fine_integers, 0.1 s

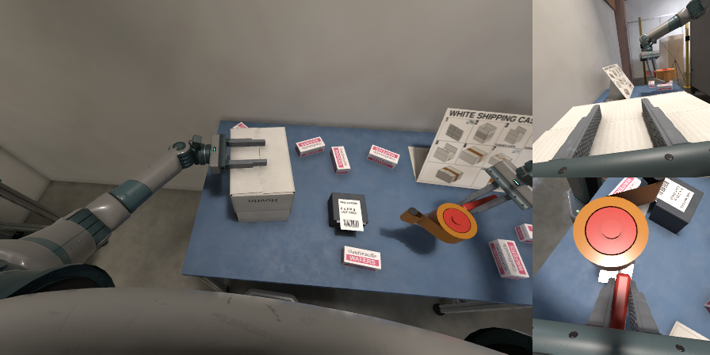R 508 -553 950, -16 37 -92, 90 43 1, 22. L 597 87 1011, 21 -98 -4, -98 -21 0, 70. Base. Head 8 58. Camera 123 7 1626, 52 7 -85, 14 -99 0
50762,-55336,95026,-14853,-23553,-3260,2190,59717,8731,101085,13892,-11277,13407,7032,0,0,0,1387,10108

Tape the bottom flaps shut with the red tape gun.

51505,-53537,97027,-12579,-24439,-3272,1175,59682,8791,100725,13948,-11293,13385,7030,1,0,0,1381,10106
